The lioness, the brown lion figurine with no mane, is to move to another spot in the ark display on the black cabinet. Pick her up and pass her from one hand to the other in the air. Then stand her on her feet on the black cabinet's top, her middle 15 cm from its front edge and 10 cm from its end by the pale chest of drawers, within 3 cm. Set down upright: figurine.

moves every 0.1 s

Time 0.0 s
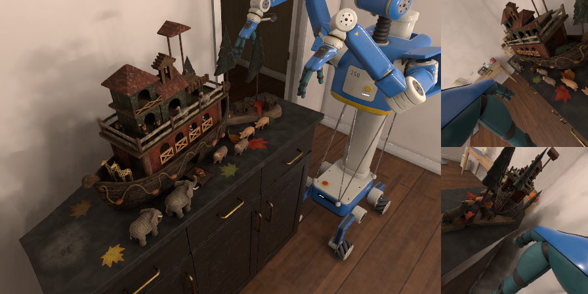C539 R525653617500600500427500432096t515488623i521606624m504606625e609600683 L573635495500600500573500568096t515512623i521394624m504394625e649639483

R502498500t500501500i500499500m500499500 L502499500
R505499497500497501500t500511501i500488501m500488500
R510501492499492504500i500486501
R514503487498486506500t500514501i500487500m500488500
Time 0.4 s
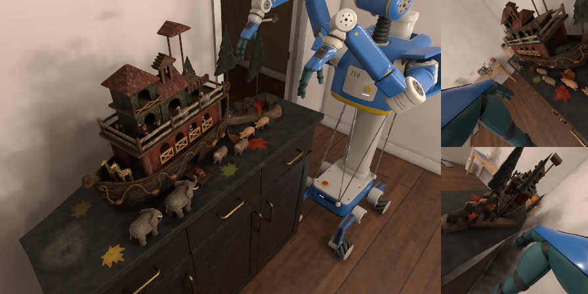C539 R527654615497600499432497426081t515498624i521593625m504595625e609601684 L573635495501600500573500568096t515512623i521394624m504394625e649639483

R517504485498483507500t500512500i500488500m500488500
R518505484498482507500t500512500i500495500m500488500
R519506484498482507500t500505500i500495500m500495500
R519506484498481507500t500504500i500496500m500495500
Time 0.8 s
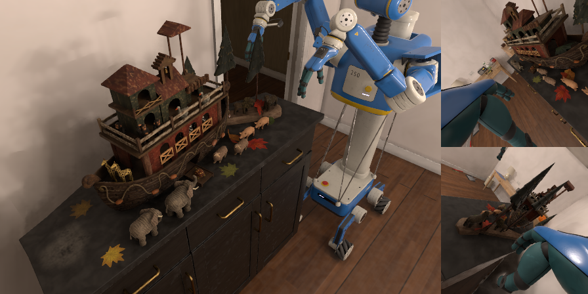C539 R533656608488599495454490412060t515509624i521584625m504584625e609606688 L573635495501600500573500568096t515512623i521394624m504394625e649639483

R518505484497481507500t500508500i500493500
R518504483497481507500t500501500i500499500m500499500
R518505483498481507500t501511499i500492499m500496499
R518505483498481508500t500498500i500501500m500499500
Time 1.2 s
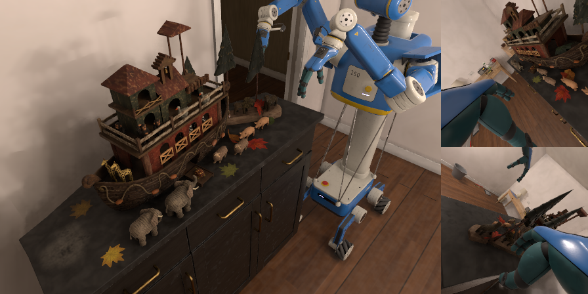C539 R539659601480597488480483403047t516517624i521578625m504581625e607612692 L573635495501600500573500568096t515512623i521394624m504394625e649639483

R518505483498482508500i500502500
R518504483497482507500m500501500e486516505
R518505483498481507500m500501500e484516504 L502498500
R517506484498481507500
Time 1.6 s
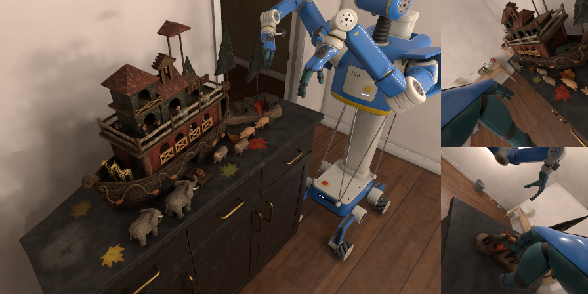C539 R546661594474594479507480402054t515512624i521581625m504581625e602618694 L573635495501600500573500568096t515512623i521394624m504394625e649639483

R517506484498481507500
R518506484497481507500
R519506483497481508500
R519505484498481508500
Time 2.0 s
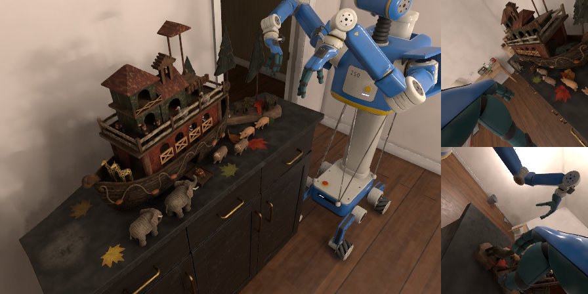C539 R552664586471590468535479409054t515512624i521581625m504581625e596622694 L573635495501600500573500568096t515512623i521394624m504394625e649639484

R518505485498482508500
R517505485498482507500
R516505484498482507500
R515504485498484506500
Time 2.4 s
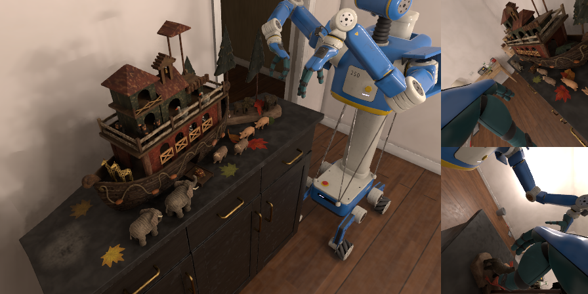C539 R558666580471587459558482421054t515512624i521581625m504581625e589624692 L573635495501600500573500568096t515512623i521394624m504394625e649639484

R514504488498486505500
R513503490498487505500
R512503491499489505500
R509501494499492503500
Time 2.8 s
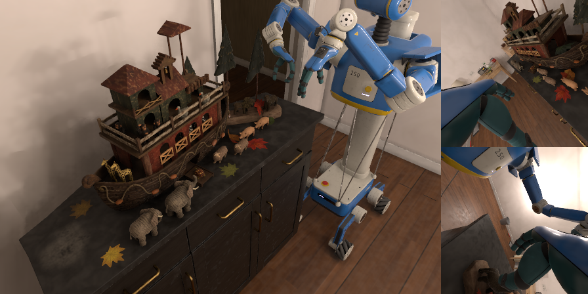C539 R562668575473584453572485432054t515512624i521581625m504581625e584625689 L573635495501600500573500568096t515512623i521394624m504394625e649639484

R505500497
hold
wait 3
R502498500
R503497500
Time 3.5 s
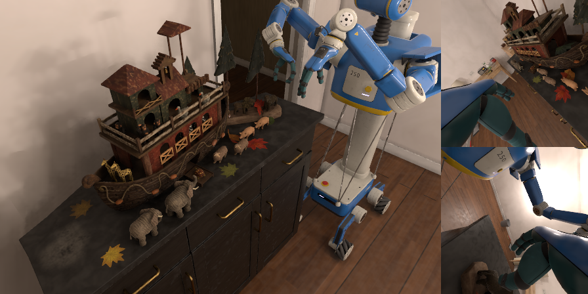C539 R563668575474584452573485434054t515512624i521581625m504581625e583625689 L573635495501600500573500568096t515512623i521394624m504394625e649639484

hold
hold
hold
R490508495500499501500
R480518490
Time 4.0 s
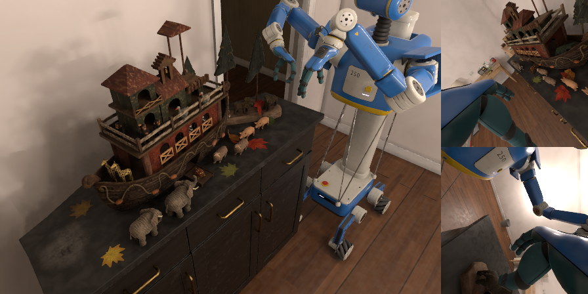C539 R563668575474584452573485434054t515512624i521581625m504581625e582625688 L573635495501600500573500568096t515512623i521394624m504394625e649639483

R478525485500499500500
R483526483
R489524484
R494521486
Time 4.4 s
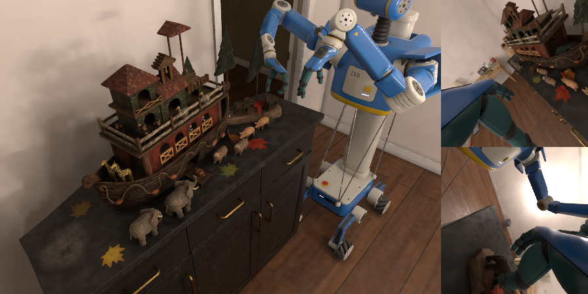C539 R554680568474584451574485435054t515512624i521582625m504581625e572628682 L572635495501600500573500568096t515512623i521394624m504394625e649639484

R497515490
R498512493
R499506496
hold
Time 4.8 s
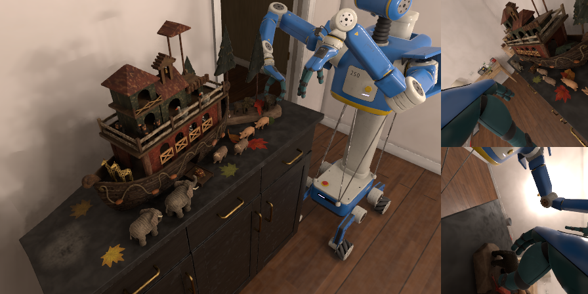C539 R552685565474583451574485435054t515512624i521582625m504581625e568630679 L573635495501600500573500568096t515512623i521394624m504394625e649639483

hold
hold
hold
R501499500t500505500i500495500m500495500
R501500500
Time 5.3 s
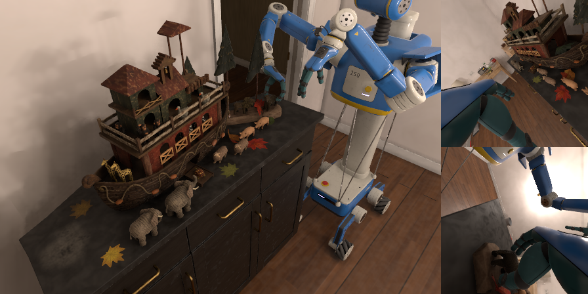C539 R552686565474583451574485435050t515514625i521579625m504579625e568630678 L573635495501600500573500568096t515512623i521394624m504394625e649639483

Rt500505500i500495500m500495500
Rt500504500i500495500m500495500
Rt500504500i500495500m500495500
Rt500504500i500495500m500495500
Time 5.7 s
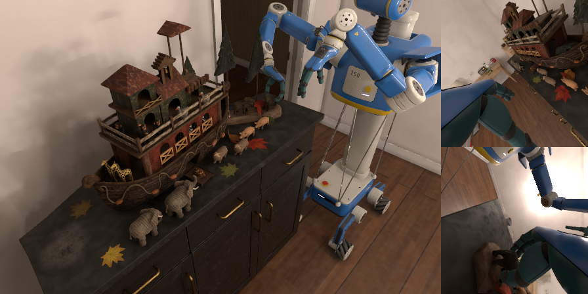C539 R552686565474583451574485435039t515519625i521573625m504573625e567630678 L573635495501600500573500568096t515512623i521394624m504394625e649639483

Rt500504500i500495500m500495500
Rt500504500i500495500m500495500
Rt500505500i500495500m500495500
Rt500505500i500495500m500495500
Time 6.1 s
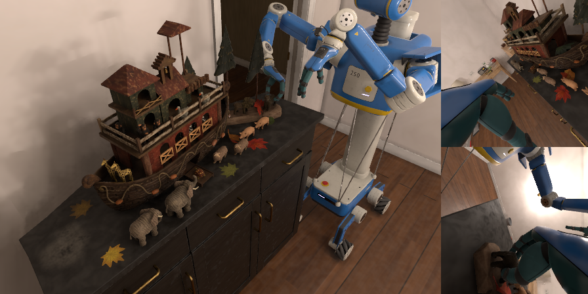C539 R552686565474583451574485435029t515523625i521568626m504567625e568630678 L573635495501600500573500568096t515512623i521394624m504394625e649639484

Rt499500500i500501500m500495500
Rt500507498i500496499m500498499
Rt502521494i499487496m500495497
Rt503534488i499479493m500491496
Rt504536486i499477491m500489495
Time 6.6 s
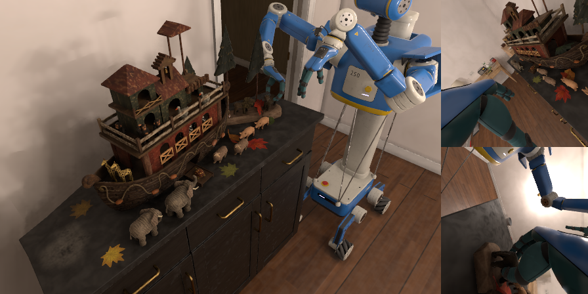C539 R552686565474583451574485435026t516525624i521567625m504566625e568630678 L573635495501600500573500568096t515512623i521394624m504394625e649639484

Ri499477491m501488495
hold
R504493500t503534486 L502500504501503501500t500489501i500511501m500512500
R506485500500499500500m500488496 L501501512504508501500e505500497
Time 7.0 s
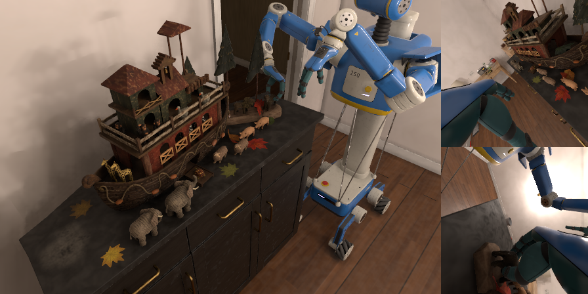C539 R552686565474583451574485435025t516526624i520567625m505566625e568630679 L573635495500600500573500568096t515512623i521395624m504394625e649640483

R512475500500497500500 L501503519506512502500t500486501i500513500m500512500e507498495
R520466500500495500500 L501503524508515502500t500488500i500511500m500512500e508499494
R529465501500491500500 L501504526508517502500t500488500i500512500m500512500e508500494
R537470500500486501500 L500505527509518502500t500496500i500503500m500501500e508499495
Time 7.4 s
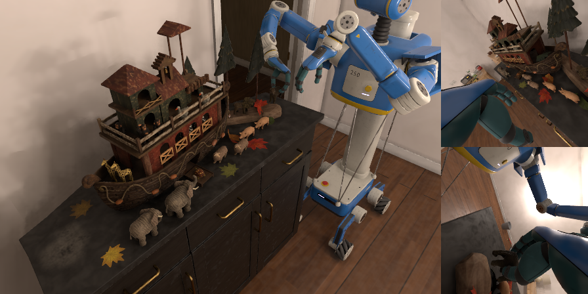C539 R559674565478584450578485440025t516527624i519567625m504565625e570627680 L572637504499600510586495551064t515493625i521414625m504413625e652639481

R539477500500484500500 L500505527509518502500t501485499i500510499m500504499e509498495
R535483499500485500500 L500505527509518502500t500497500i500503500m500502500e504503497
R531486500500486500500 L499505528509518502500t501484498i500511499m500508499e499510499
R527489500500487500500 L499506528510518502500t499504500i500498500m500503500
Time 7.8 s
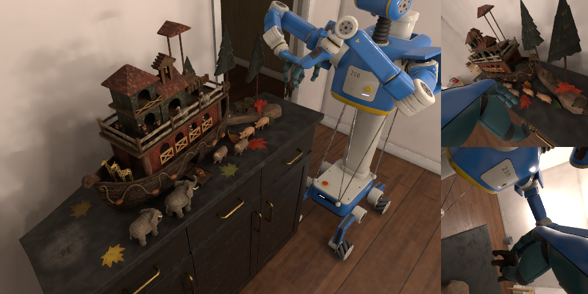C539 R573667564488584446589486457025t516527624i519567625m504565625e568627678 L572639516501598522596492528049t516483624i521421625m504417625e654640480

R520492501500491500500 L499506528510518502500
R511495500 L499506528509518502500
L499506528509518502500
L500505529509517502500t500501500
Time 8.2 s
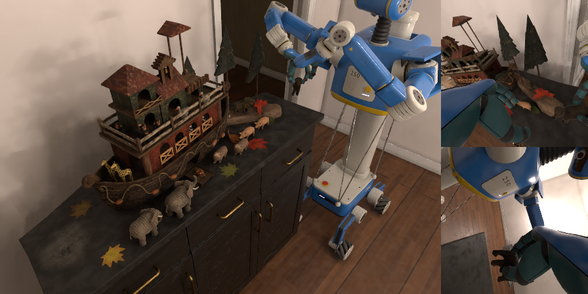C539 R578665564492584446592486465024t516527624i519567625m504565625e567627677 L572642528506594533600493502053t515488624i521419625m504419625e650647481

L500505529509517502500
L500504526508517502500
L500505523508516502500
R502499500500499500500 L500504521507514502500
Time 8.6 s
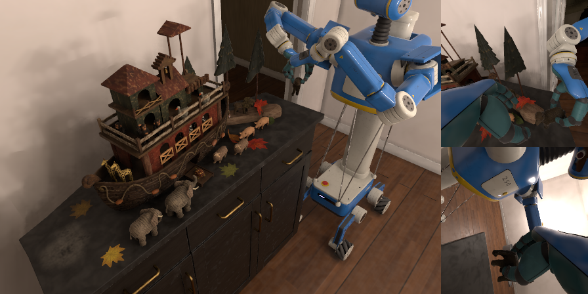C539 R578665564492584446592486465024t516527624i519567625m504565625e567627677 L571644539513590541597496478054t515488624i521419625m504419625e646654485

Rt502534486m501488495 L500503519506512502500
L499502517505510502500
L500501512504508501500
L501500506
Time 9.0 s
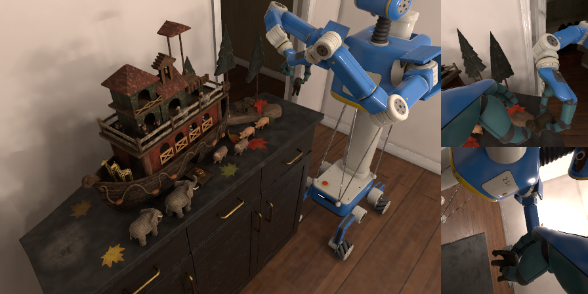C539 R578665564493584446593485465025t515527624i519567625m504565625e567627676 L571646546518587546593500463054t515488624i521419625m504419625e642658488

L502499501501501500500
R502498500
hold
hold
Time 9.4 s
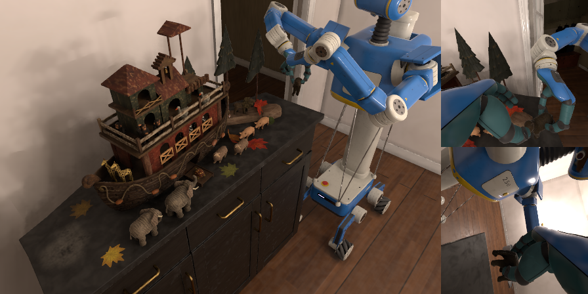C539 R578665564493584446593485465025t515527624i519567625m504565625e567627676 L571646546519587546593500462054t515488624i521419625m504419625e642658488

hold
L502498500
Rt501534487 L503497500
hold
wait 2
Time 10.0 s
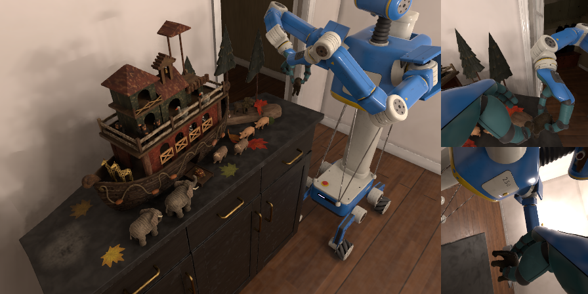C539 R578665564493584446593485465025t514526624i519567625m504565625e567627676 L571646546518587546593500463054t515488624i521419625m504419625e642658488

L504510505501499500500
L505522511503498499500
L507530514504498499500
L508529515504498499500
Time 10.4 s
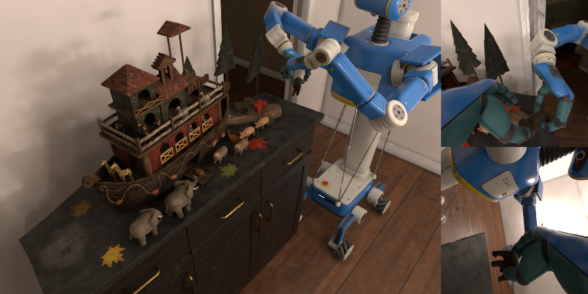C539 R578665564493584446593485465025t514526624i519566625m504565625e567627676 L573653550518585549593500465054t515488624i521419625m504419625e644665488

L508526514503498499500
L507523512503499499500
L505517510503499499500
L504513507
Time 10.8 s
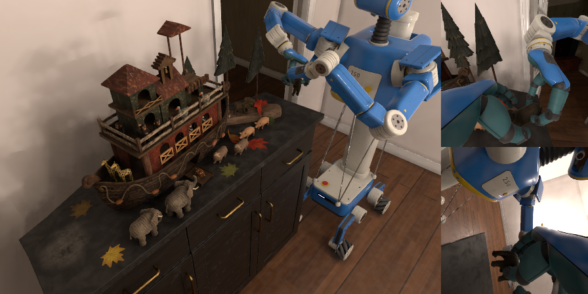C539 R578665564493584446593485465025t514526624i519566625m504565625e567627676 L575663555519583553594500466054t515488624i521419625m504419625e646674488

L504506504
hold
hold
hold
L501499501t500495500i500505500m500504500
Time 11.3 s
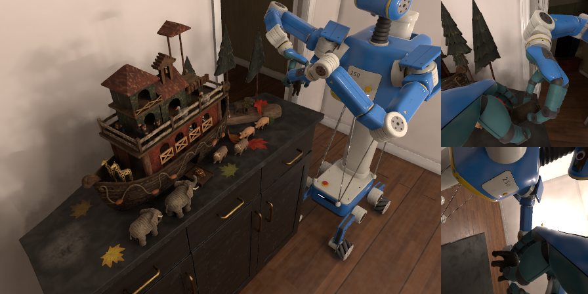C539 R578665564493584446593485465025t514526624i519566625m504565625e567627676 L575665556519582554594500467054t515488624i521419625m504419625e647675488

L501500502
Lt500495500i500505500m500504500
Lt500496500i500504500m500504500
Lt500496500i500504500m500504500
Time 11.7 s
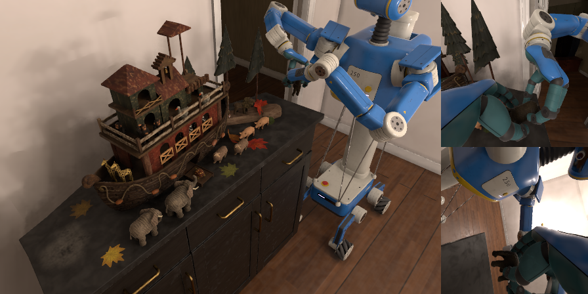C539 R578665564493584446593485465025t514526624i519566625m504565625e567627676 L575665556519582554594500467042t515482624i521425625m504425625e647675488

Lt500496500i500504500m500504500
Rt504534486i501477492 Lt500496500i500504500m500504500
Lt500496500i500504500m500504500
Lt500496500i500504500m500504500
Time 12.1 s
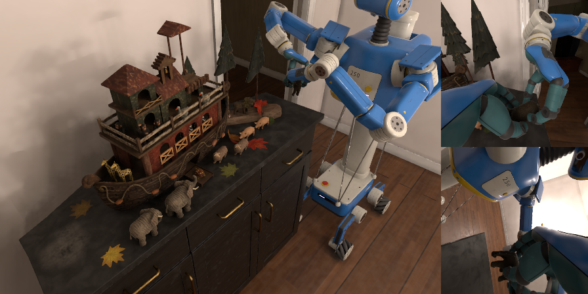C539 R578665564493584446593485465025t514526624i522566625m505566625e567627676 L575665556519582554594500467032t515477624i521430625m504430625e647675488

Ri498479492 Lt500496500i500504500m500504500
Lt500501500i500501500m500504500
Li500499500m500504500
Lm500504500
Lt501486497i500508498m500503499
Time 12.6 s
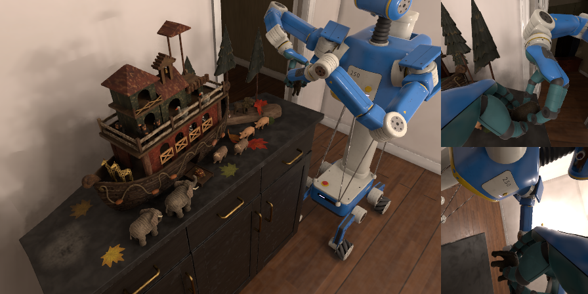C539 R578665564493584446593485466025t514526624i521566625m505566625e567627676 L575665556519582554594500467031t515478624i521430625m504434625e647675488

Lt502475493i499515496m500506497
Lt501482496i500510498m500504498
Lt501481495i499512497m500506498
Rt502518495i500489497m500493498 L502498500t502476493i499515496m500508497
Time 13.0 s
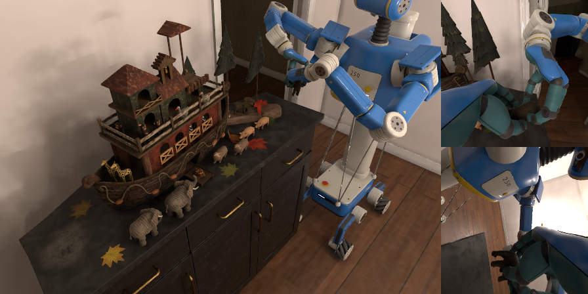C539 R578665564493584446593485465025t515526624i521566625m505565625e567627676 L575665556519582554594500467026t515474624i521432625m504433625e647675488

R501498501t499500500i500499500m500499500 L503497499
Rt500498500i500502500m500502500 L503496498t502476492i500516495m501509496
Rt500496500i500504500m500504500 Li500517495m501510497
R502494506t501490500i500510500m500510500 Lt502473491i500519494m501511496
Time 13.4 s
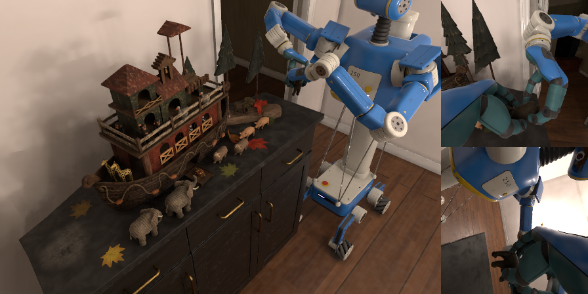C539 R578665564493584446593485465032t514523624i521571625m505569625e567627677 L576665556519582554594500467025t516473624i521432625m504433625e647675488

R504487514t501486500i500516500m500515500 Lt502470489i499522493m500512496
R506478524t500490500i500515499 L502498500t502476492i499517495m500510496
R507473532i500505500m500506500 Li499515495
R504472536t500499500i500498500e530499526 L506495497499498501500
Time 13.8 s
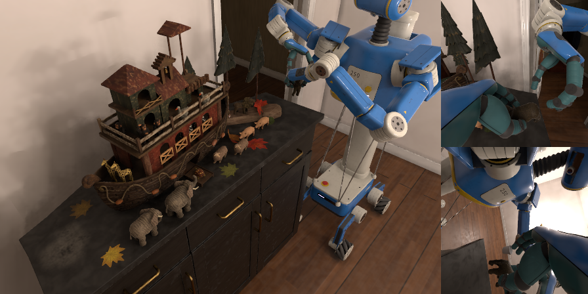C539 R580657575493584446593486465057t515511624i521585625m505583626e575626684 L576665555519582554594500467025t514473624i522434625m504433625e647675488

R499475536m500499500e527503523 L514489490498494501500
R495479532t500501500e523504518 L521484482497491501500
R493483527 L524480478497488501500
R494488519 L525479477497488500500t504472490i499517494m501511496
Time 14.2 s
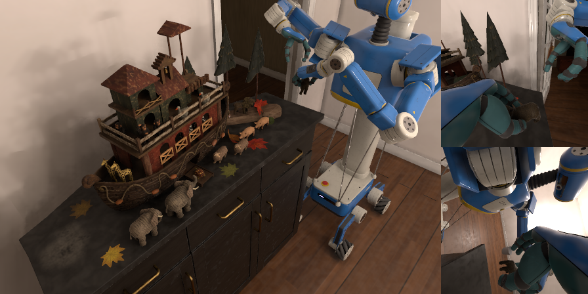C539 R578649587493583445593485465055t515512624i521582625m505582626e586627692 L583659548510585552598501480025t514473624i522434625m504433625e653673482

R497494510 L524479478497488500500t505469488i498520493m501512495
L523482481497489500500t505466486i498522492m501513495
R501499500 L521484483497491500500
L516487487498494500500
